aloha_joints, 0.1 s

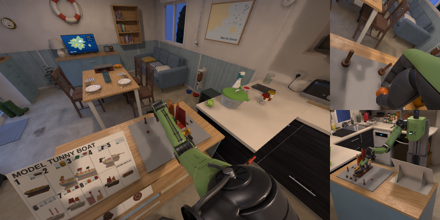R joints 35 17 76 -79 21, 646 -336 111, -3 -2 -100, 89 -46 -2, 6, tips 15 31 124, 15 60 126, 6 44 64, -10 42 56. Torso joints 838. Base. Head -34 40. Camera 121 -48 703, 63 -43 -64, -56 -83 0
[0.608, 0.297, 1.328, -1.372, 0.367, 0.06, 0.015, 0.031, 0.124, 0.015, 0.060, 0.126, 0.006, 0.044, 0.064, -0.010, 0.042, 0.056, 0.838, 0.000, 0.000, 0.000, -0.596, 0.700]

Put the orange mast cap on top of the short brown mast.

[0.684, 0.334, 1.382, -1.526, 0.372, 0.00, 0.016, 0.041, 0.122, 0.017, 0.050, 0.123, 0.006, 0.045, 0.063, -0.010, 0.042, 0.056, 0.838, 0.000, 0.000, 0.000, -0.596, 0.700]
